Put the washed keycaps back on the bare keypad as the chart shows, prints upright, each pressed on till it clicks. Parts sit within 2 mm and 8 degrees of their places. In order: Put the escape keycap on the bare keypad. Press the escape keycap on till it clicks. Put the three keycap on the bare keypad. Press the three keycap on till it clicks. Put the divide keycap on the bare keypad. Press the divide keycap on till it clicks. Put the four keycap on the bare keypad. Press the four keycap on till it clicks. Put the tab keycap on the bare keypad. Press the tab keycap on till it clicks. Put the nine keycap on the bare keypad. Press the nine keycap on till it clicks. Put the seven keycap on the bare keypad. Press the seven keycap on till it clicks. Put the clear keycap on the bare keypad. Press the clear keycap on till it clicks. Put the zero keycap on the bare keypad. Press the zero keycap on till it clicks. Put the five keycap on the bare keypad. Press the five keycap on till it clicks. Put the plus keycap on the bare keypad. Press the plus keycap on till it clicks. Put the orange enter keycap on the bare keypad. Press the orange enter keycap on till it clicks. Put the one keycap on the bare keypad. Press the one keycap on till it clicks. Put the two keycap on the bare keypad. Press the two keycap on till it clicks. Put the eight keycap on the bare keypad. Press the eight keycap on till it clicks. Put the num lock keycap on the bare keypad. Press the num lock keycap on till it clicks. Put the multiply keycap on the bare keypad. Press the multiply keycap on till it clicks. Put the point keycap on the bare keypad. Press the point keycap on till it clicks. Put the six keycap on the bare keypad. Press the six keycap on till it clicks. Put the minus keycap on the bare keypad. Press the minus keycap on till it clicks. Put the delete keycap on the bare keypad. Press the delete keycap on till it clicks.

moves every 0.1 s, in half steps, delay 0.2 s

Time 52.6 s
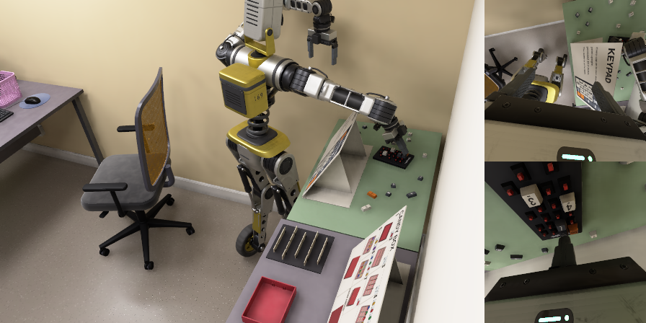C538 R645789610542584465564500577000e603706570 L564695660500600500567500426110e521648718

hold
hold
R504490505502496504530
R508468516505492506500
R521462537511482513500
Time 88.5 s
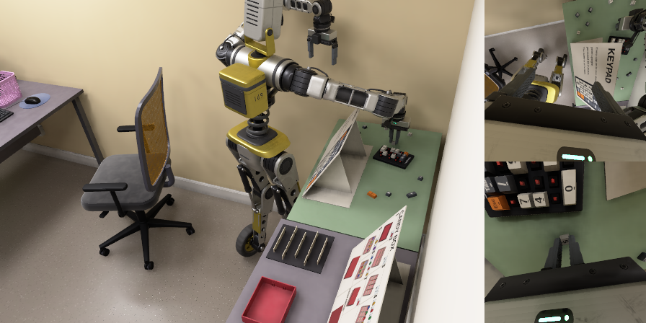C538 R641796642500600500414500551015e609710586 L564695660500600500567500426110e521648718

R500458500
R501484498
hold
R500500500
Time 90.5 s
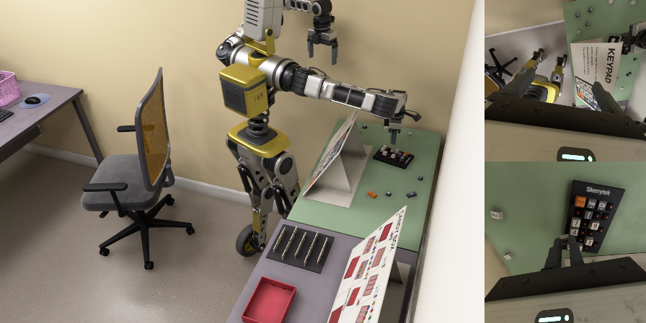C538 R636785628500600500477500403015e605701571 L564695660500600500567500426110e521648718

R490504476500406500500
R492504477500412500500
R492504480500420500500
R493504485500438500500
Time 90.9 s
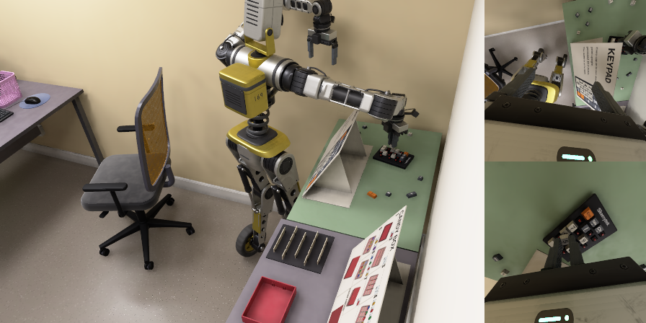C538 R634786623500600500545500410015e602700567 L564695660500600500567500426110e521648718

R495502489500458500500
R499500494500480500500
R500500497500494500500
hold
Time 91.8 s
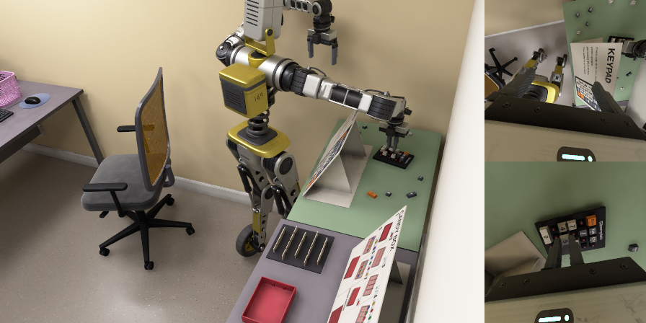C538 R632787620500600500577500436015e601699565 L564695660500600500567500426110e521648718

R500510500
R500506500500500500504
hold
hold
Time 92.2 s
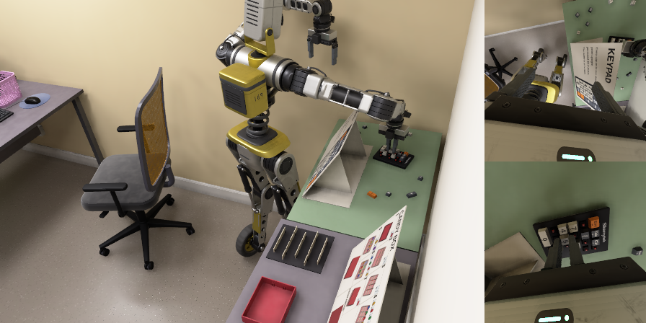C538 R632790620500600500577500437015e601700565 L564695660500600500567500426110e521648718

R500492500
R500484500
hold
hold
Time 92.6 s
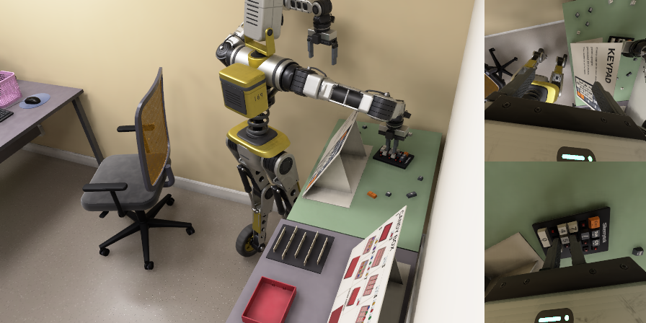C538 R632791620500600500577500437019e601700565 L564695660500600500567500426110e521648718

R500500500
hold
R500500500500500500481
hold
hold
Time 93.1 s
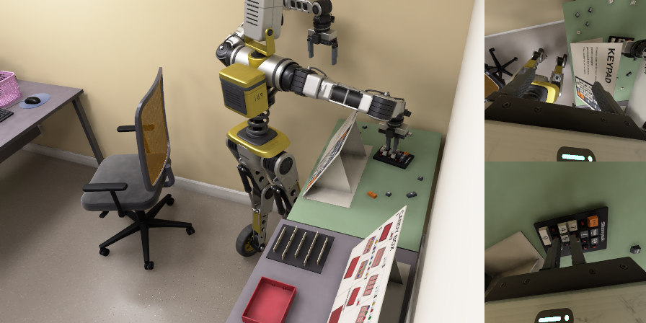C538 R632789620500600500577500437019e601699565 L564695660500600500567500426110e521648718

R500500500
R500502500
R502516501
R502528501
R500522503
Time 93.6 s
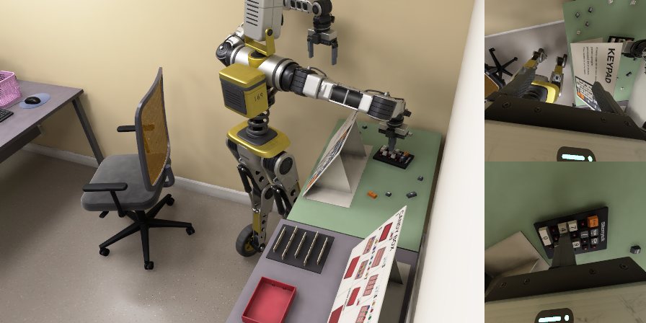C538 R632789620500600500577500437000e601699565 L564695660500600500567500426110e521648718

hold
hold
hold
R500490493502508501540
R501468481502518501540
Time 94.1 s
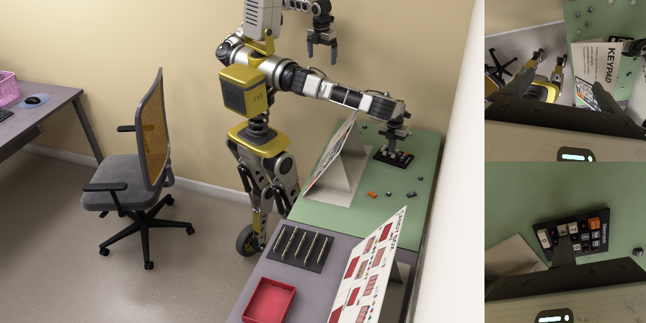C538 R632791620500600500577500437000e601700566 L564695660500600500567500426110e521648718

R503464458500540500540
R501476437500560500521
R503488424500572500500
R502492421500578500500
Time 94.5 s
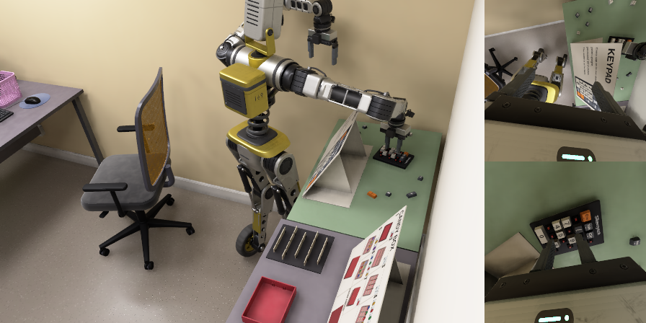C538 R633786616500600500567500426040e599697562 L564696660500600500567500426110e521648718

R504496419500580500500
R504498419500580500500
R503500416500580500500e469482471
R503502416500580500500e470484474
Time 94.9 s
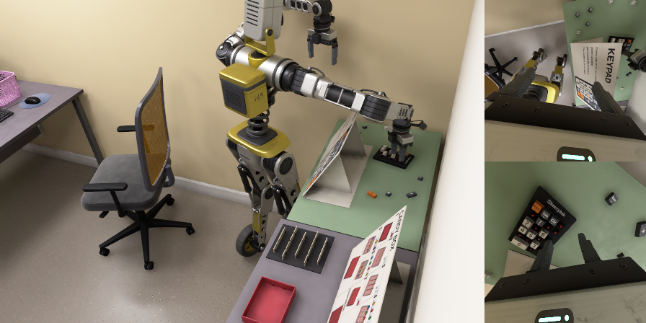C538 R633784599500600500517500402049e592691554 L564695660500600500567500426110e521648718

R504504419500578500500e473488479
R504506419500578500500
R504510419500578500500
R502510418499578502500
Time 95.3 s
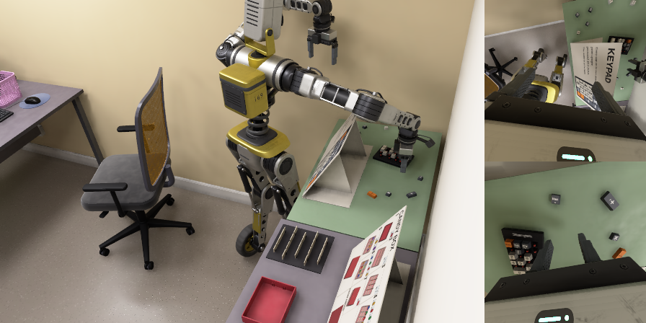C538 R634784581500600500459500409049e585687548 L564695660500600500567500426110e521648718

R501512422499574502500
R503512431498568499500
R503510448498550499500
R502506467500534500500
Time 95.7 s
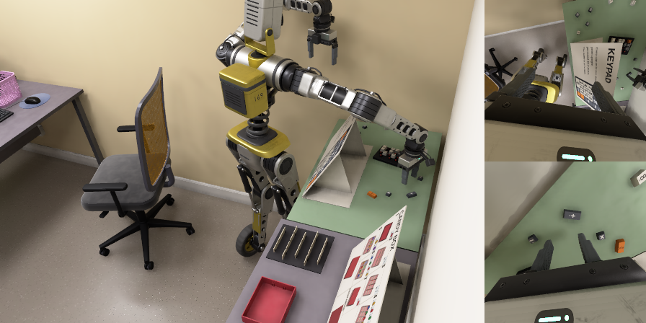C538 R634787564499600501416500445049e582685546 L564695660500600500567500426110e521648718

R500502483500516500500
hold
hold
R500500500500500500500
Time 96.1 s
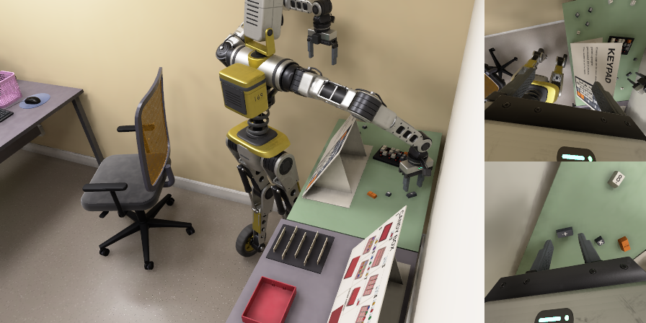C538 R635788556500600500404500470049e582685546 L564695660500600500567500426110e521648718

hold
R500504500
R503520500
R503534500
R503536500
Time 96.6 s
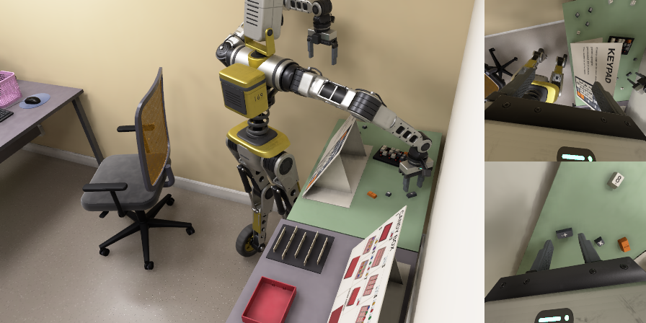C538 R635789556500600500404500471049e582685546 L564695660500600500567500426110e521648718

R500526500
R500516500
R500508500
hold
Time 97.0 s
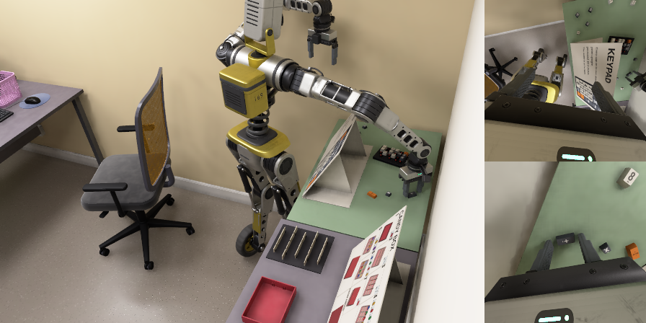C538 R635795556500600500404500471049e586688549 L564695660500600500567500426110e521648718

R500500500
R500500500500500500482
hold
hold
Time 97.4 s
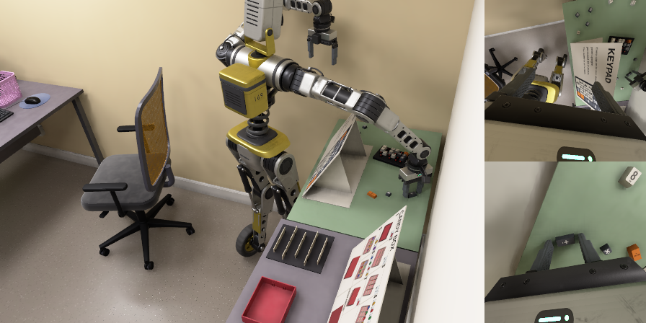C538 R635796556500600500404500470043e586689549 L564695660500600500567500426110e521648718

hold
R500494500
R500470500
R500446500
R498458499e476488483
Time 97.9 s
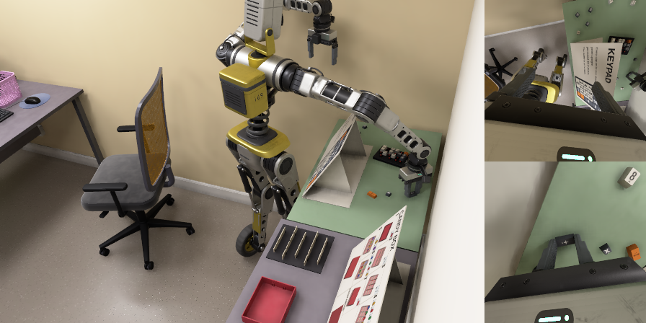C538 R635795556500600500404500470034e586688549 L564695660500600500567500426110e521648718

R500484500
hold
hold
hold
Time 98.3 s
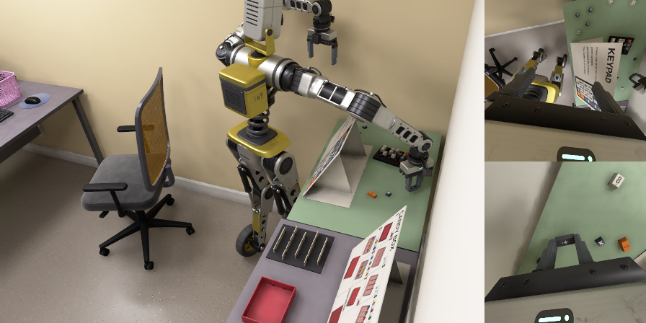C538 R635788556500600500404500471034e582686546 L564695660500600500567500426110e521648718

hold
R498498513500486500500
R496496529500470500500
R495492545500452500500
R492490556500438500500
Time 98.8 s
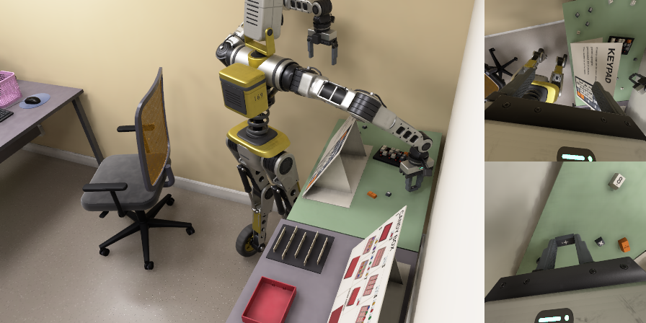C538 R635788557500600500406500467034e582686546 L564695660500600500567500426110e521648718

R492490563500428500500
R491490567500424500500
R492492570502424501500
R492494570502424501500
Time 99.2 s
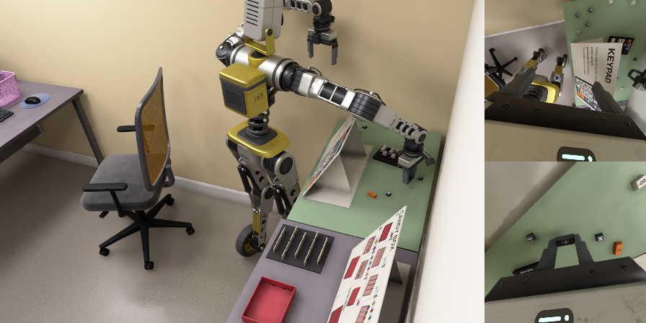C538 R634786568500600500428500431034e582685546 L564695660500600500567500426110e521648718

R491496567500424500500
R491498567500424500500
R491500567500424500500
R492502570500424500500
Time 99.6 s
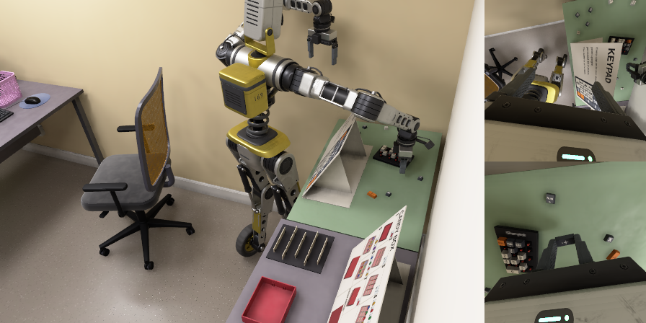C538 R632785581500600500470500405034e585687548 L564695660500600500567500426110e521648718

R492504570500424500500
R491506567500424500500
R492508563500428500500
R493508559502436501500
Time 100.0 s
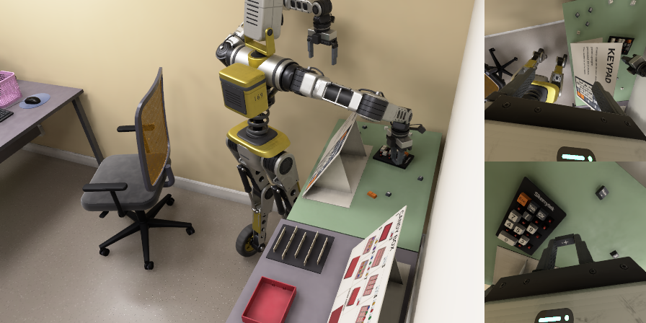C538 R630785596500600500526500403034e590690553 L564695660500600500567500426110e521648718

R495506545502450501500
R496504529500466500500
R497502515501484498500
hold
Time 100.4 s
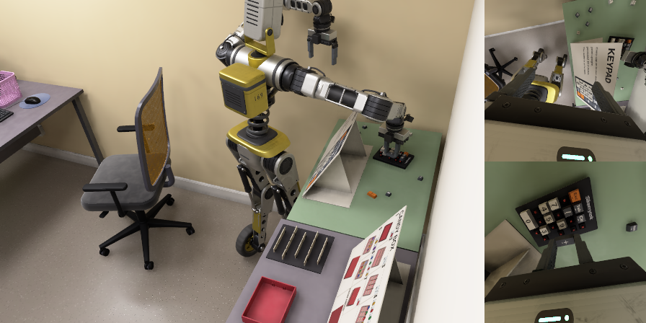C538 R629786609499600500569500428034e595694558 L564695660500600500567500426110e521648718

R500500500500500500500
hold
hold
hold
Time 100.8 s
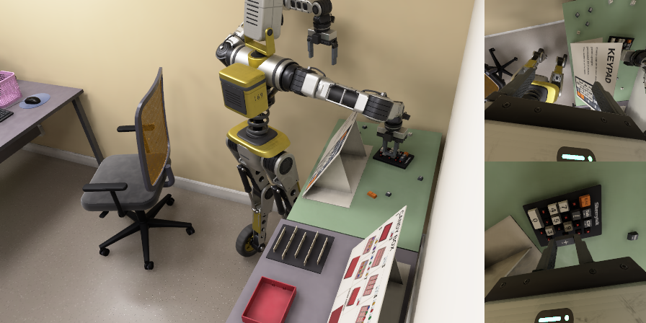C538 R628787611500600500577500436034e596695558 L564695660500600500567500426110e521648718

hold
R500508497
R500516497
R498520499
R500520500
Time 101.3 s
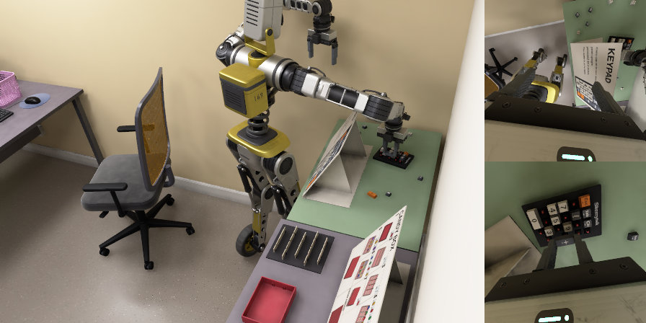C538 R628788611500600500577500436034e596695558 L564695660500600500567500426110e521648718

R500514500
R500508500500500500514
R500502500500500500504
hold
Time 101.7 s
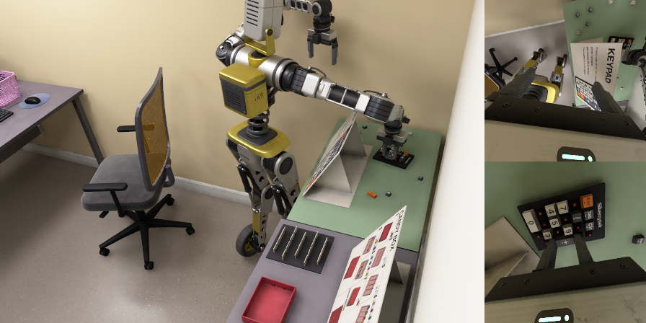C538 R628791611500600500577500436034e597697560 L564695660500600500567500426110e521648718

R500488500
R500478500
R500482500
hold
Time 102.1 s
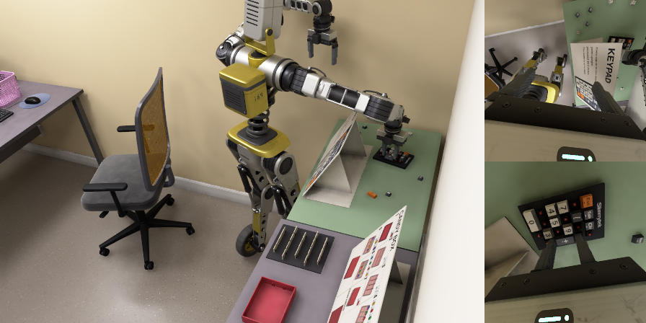C538 R628790611500600500577500436038e597696559 L564695660500600500567500426110e521648718

R500500500
hold
R500500500500500500462
hold
hold
